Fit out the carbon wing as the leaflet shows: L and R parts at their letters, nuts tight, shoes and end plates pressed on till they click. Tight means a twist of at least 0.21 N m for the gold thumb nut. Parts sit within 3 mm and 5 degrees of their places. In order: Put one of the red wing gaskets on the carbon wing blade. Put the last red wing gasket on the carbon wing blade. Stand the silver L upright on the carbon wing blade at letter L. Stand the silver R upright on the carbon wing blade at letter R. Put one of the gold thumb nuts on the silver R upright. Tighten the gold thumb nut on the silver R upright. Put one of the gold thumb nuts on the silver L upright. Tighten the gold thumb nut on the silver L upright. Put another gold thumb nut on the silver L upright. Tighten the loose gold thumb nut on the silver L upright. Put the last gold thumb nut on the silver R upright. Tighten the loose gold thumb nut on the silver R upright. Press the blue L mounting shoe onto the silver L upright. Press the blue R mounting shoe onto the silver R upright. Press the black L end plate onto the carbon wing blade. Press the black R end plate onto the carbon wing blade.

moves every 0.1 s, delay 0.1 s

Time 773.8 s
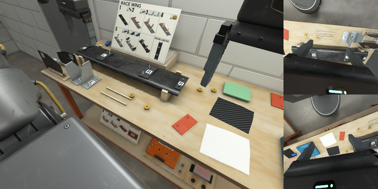C545 R538538284500600500424500565110e580475237 L446554372500600500424500565110e408484322 E540546

hold
E492499
E470497
E439493
E406489
E377486
E358484
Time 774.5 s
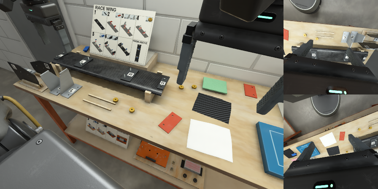C544 R522539292500600500409500543110e575476258 L410554353500600500409500542110e387484294 E525544

E351483
E355484
E371486
E397489
E432492
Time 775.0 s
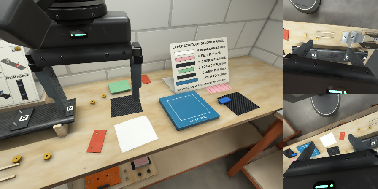C539 R473541290500600500405500470110e536477301 L350556259500600500405500470110e373486200 E482539

hold
hold
hold
hold
hold
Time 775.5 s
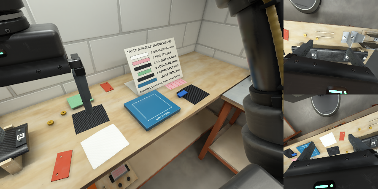C538 R463541285500600500412500453110e522478307 L347557232500600500412500453110e380487178 E472538

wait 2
R500498500 L500498500
R500493500e500493500 L500493500e500493500
R500486500e500486501 L500486500e500486500
R501480500e500479501 L501479500e500479500
R501474500e501476498 L501474500e501476501
R501471500e501474495 L501471500e503474502
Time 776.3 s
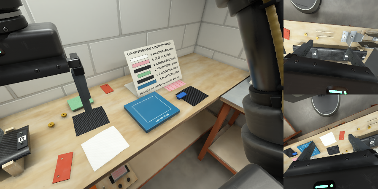C538 R463541285500600500412500453110e523476306 L347556232500600500412500453110e380485178 E472538

R500473500e501475496 L500473500e502475501
R500477500e500477499 L500476500e501477500
R500478500e500478500 L500478500e500478500
R500479500e500479501 L500479500e499479500
R500479500e500479501 L500479500e499479500
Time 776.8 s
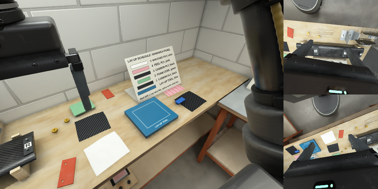C538 R463539285500600500412500453110e523476305 L347555232500600500412500453110e381485178 E472538

R500479500e500478501 L500479500e500478500
R500477500e500477500 L500477500e500477500
R501477500e500477500 L501477500e500477500
R501477500e500477500 L501477500e500477500
R500478500e500478501 L501478500e500478500
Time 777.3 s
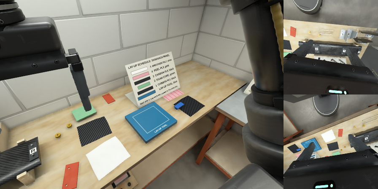C538 R463539285500600500412500453110e523476305 L347555232500600500412500453110e381485178 E472538

R500480500e499479502 L500479500e499479499
R500484500e498482506 L500484500e496482498
R500491500e499488505 L500491500e497489498
hold
hold
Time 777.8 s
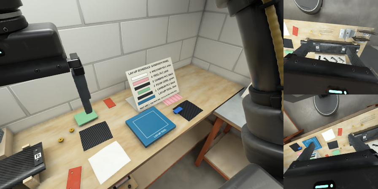C538 R463542285500600500412500453110e522478307 L347557232500600500412500453110e379487177 E472538

hold
R501499500
hold
E503501
E519505
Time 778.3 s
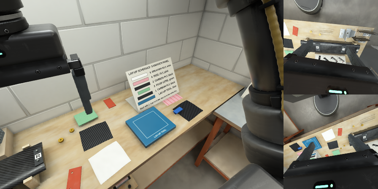C538 R463541285500600500412500453110e522478307 L347557232500600500412500453110e380487178 E472538

E548513
E583522
E613529
E632534
E637535
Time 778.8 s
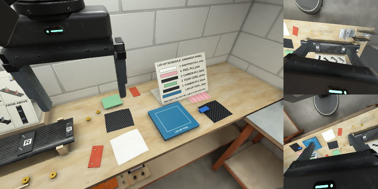C543 R485539295500600500401500487110e548476295 L358555285500600500401500487110e369485223 E492543

E625533
E600526
E565517
hold
hold
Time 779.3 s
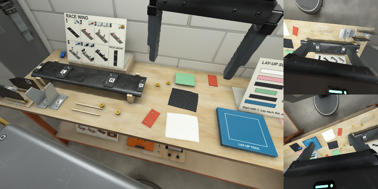C551 R522536294500600500409500542110e575473260 L409552353500600500409500542110e386482295 E524552

hold
hold
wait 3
L500500500
L498502500500500499500
L496506500500501498500
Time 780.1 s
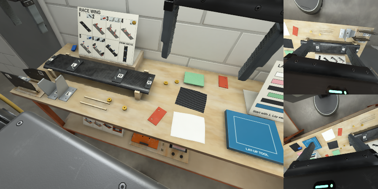C552 R523536293500600500410500544110e576473258 L412552356500600500410500544110e387482298 E526552

L493509500501502497500
L490513500501503496500
L489517500501504495500
L489522500501505494500
L490526501501506493500
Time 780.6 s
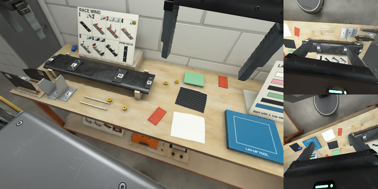C552 R523536293500600500410500544110e576473258 L408559356508600501413506549110e379490297 E526552

L491531501501507492500e472535502
L494535501502508492500e471540503
L499540501502510491500e471546505
L505543502502512490500e474549507
L512546503503514489500e478555511
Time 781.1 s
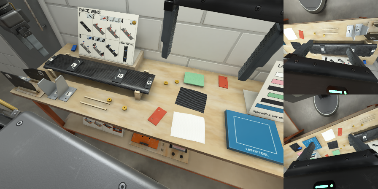C552 R523536293500600500410500544110e576473258 L406577357523597501424518562110e365510299 E526552

L521549504504516488500e481559512
L530551503504518487500e487563517
L538552501503522486500e493564521
L548552500504526485500e502566527
L559549499505529485500e511565530
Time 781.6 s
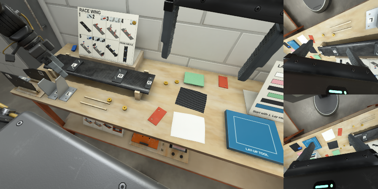C552 R523536293500600500410500544110e576473258 L422603358545589495455528585110e360541308 E526552

L570544498507531485500e520561537
L579537495509534485500e530553542
L584529492511537486500e539544544
L587523488512539487500e548536547
L587517484514540488500e556527549
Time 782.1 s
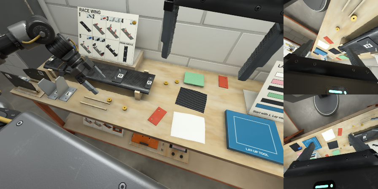C552 R523536293500600500410500544110e576473258 L460621355557578476519517597110e376567330 E526552

L584510482516540489500e560514547
L579506479518541490500e565504545
L572502477519542492500e568494541
L563501477520541495500e569484536
L556500478520540496500e571475532
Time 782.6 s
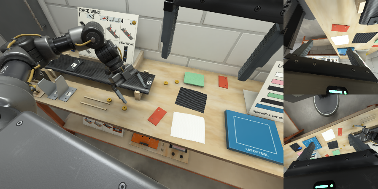C552 R523536293500600500410500544110e576473258 L498624344545580461579484560110e409568351 E526552

L546499481520539498500e566469523
L538499484521537499500e564464518
L530499489521535501500e561462512
L523499493520533502500e556460505
L517498498518530504500e551461501
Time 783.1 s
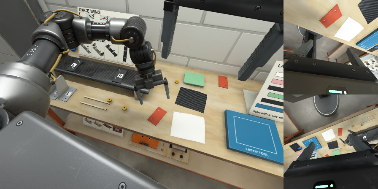C552 R523536293500600500410500544110e576473258 L516624338523593470596474494110e440551359 E526552

L512498502517527504500e546463496
L509497505516525505500e540464494
L506496507515522505500e537466491
L504496508513519505500e532471490
L503496509511515505500e525476491
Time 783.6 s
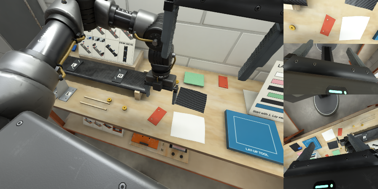C552 R523536293500600500410500544110e576473258 L521623340506599489586490450110e460534356 E526552

L502496508509512504500e519480492
L501496507507509503500e514485493
L500497504505506502500e509490495
hold
hold
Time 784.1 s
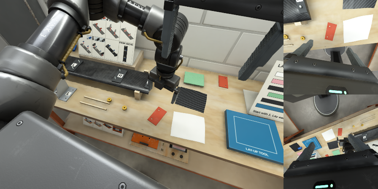C552 R523536293500600500410500544110e576473258 L521621343500600500578500438110e466527353 E526552

hold
L500511501500500500495
L500524501500500500486
L499538500
L499545500500500500481
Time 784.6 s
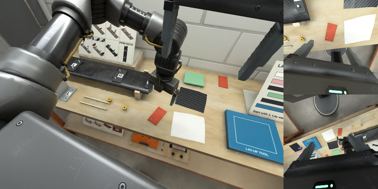C552 R523536293500600500410500544110e576473258 L521629343500600500578500438096e467533354 E526552

L500549500
L500548500500500500497
L500539500e507527500
L499528500e506516499
L500513500e503507499
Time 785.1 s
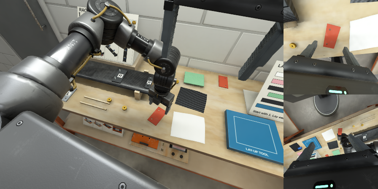C552 R523536293500600500410500544110e576473258 L521650343500600500578500438084e471548355 E526552

L500505499e500505500
hold
L500499500
hold
hold
hold
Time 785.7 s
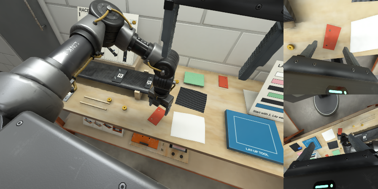C552 R523536293500600500410500544110e576473258 L521651343500600500578500438084e471549355 E526552

L500513500500501500492
L501526500500501500486
L500536500
L501535500
L500529500
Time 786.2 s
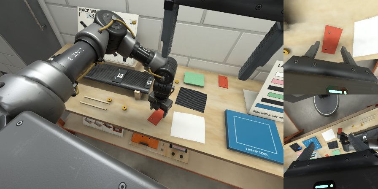C552 R523536293500600500410500544110e576473258 L521663343500600499578500437070e473558354 E526552

L500520500501500500500
L500510500
hold
hold
L500501500500500500478
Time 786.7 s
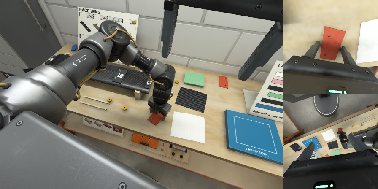C552 R523536293500600500410500544110e576473258 L521668343500600500578500437070e474562354 E526552

hold
hold
hold
L499499500
L499488500
L500477500
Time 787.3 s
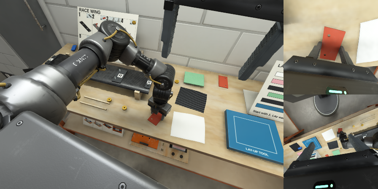C552 R523536293500600500410500544110e576473258 L521668343500600500578500437057e473561354 E526552

L501471500
L500474500e498480502
L500484500e500486501
Le499494500
hold
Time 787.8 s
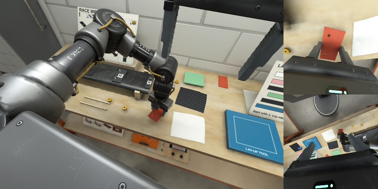C552 R523536293500600500410500544110e576473258 L521657343500600500578500437057e472553355 E526552

hold
hold
L493490505500499500500
L486479511500498500500
L479466518500496500500
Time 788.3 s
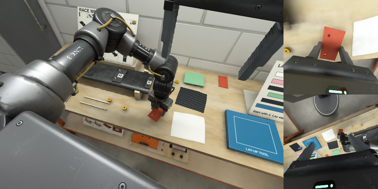C552 R523536293500600500410500544110e575473258 L519655345500600500578500438057e469551356 E526552

L475461521500495500500
L472458525500494500500e466465504
L471461525499495500500
L469466527500495501500
L467471529500495501500
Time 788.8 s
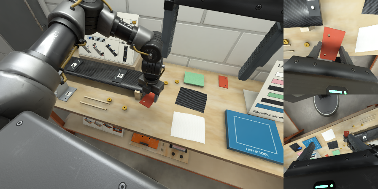C552 R523536293500600500410500544110e576473258 L507636356500600500583500444057e452536358 E526552

L464479531500495500500
L462485533500495500500
L459492535500494500500
L458496537500494500500
L457499537500495500500e471499497
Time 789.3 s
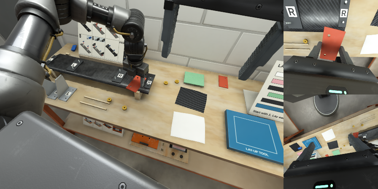C552 R523536293500600500410500544110e576473258 L488628372500600500588500452057e433532357 E526552

L458500537500495500500
L457502537501495501500
L457504537501495501500
L457505537501495500500e484512499
L457507537500494500500e485515499
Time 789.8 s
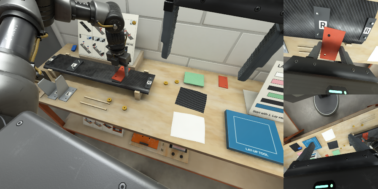C552 R523536293500600500410500544110e576473258 L467629391500600500592500460057e423535356 E526552

L458510536500494500500e494515501
L460510535501495500500e499515502
L469509529501496501500e500515502
L478507520e502513502
L489504510
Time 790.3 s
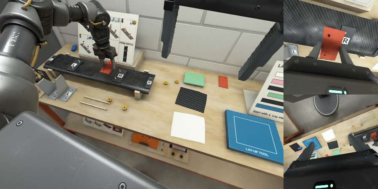C552 R523536293500600500410500544110e576473258 L448634407500600500595500468057e422542356 E526552

L496501504
hold
L500499499500499500500
hold
hold
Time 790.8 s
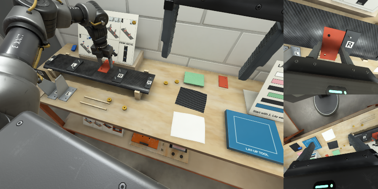C552 R523536293500600500410500544110e576473258 L446634409499600500595501469057e422543357 E526552

hold
L510502497
L519505494
L529508490
L533510489
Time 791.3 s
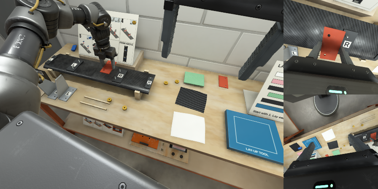C552 R523536293500600500410500544110e576473258 L452636407499600500595501469057e424544357 E526552

L535510488500500499500
L531509489
L522509492
L512509496
L504506499
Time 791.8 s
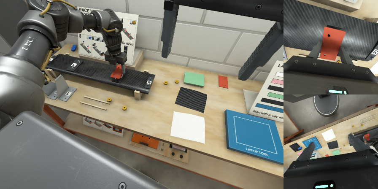C552 R523536293500600500410500544110e576473258 L465641403500600500595500469057e430547358 E526552

hold
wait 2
L500500499
L500502499
L499504499499499501500
L499506500
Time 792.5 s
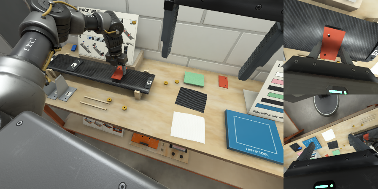C552 R523536293500600500410500544110e576473258 L465642402500600500595500469057e430548359 E526552

L500506500
L500506500
L500505500
L500506499
L500506499
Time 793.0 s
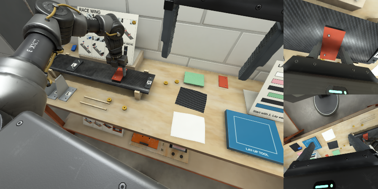C552 R523536293500600500410500544110e576473258 L465645402499600499595500470057e432550359 E526552

L500506500
L500505500
L500503500
hold
hold
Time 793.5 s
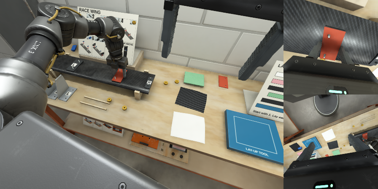C552 R523536293500600500410500544110e576473258 L465647403500600500595500470057e432551359 E526552

L500501499500500500500
hold
hold
hold
L500500500
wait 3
L500500500500500500514
L500500500500500500511
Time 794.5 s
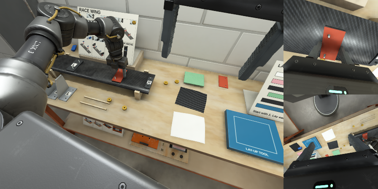C552 R523536293500600500410500544110e576473258 L465647402500600500595500470057e431551359 E526552

hold
hold
L500497500
L500492499
L500485499
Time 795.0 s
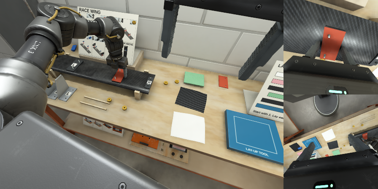C552 R523536293500600500410500544110e576473258 L465647402500600500595500470068e431550359 E526552

L500479500
L497476497
L489479489
L477481479
L467480471
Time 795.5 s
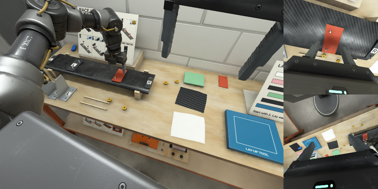C552 R523536293500600500410500544110e575473258 L462637400500600500595500470068e422544357 E526552

L461477465
L459476463
L459475463e448487475
L459475463e452482472
L463477466e457485472
